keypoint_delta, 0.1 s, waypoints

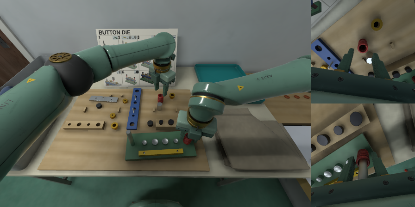R 122 424 192, 0 100 0, 96 0 -27, 39. L 24 401 415, 0 100 0, 69 0 -73, 44. Base. Head 0 50. Camera 497, 0 77 64, 100 0 0

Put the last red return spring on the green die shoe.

R499445501500501500501501502 L500500500501500501499500499 B500500500 E500500
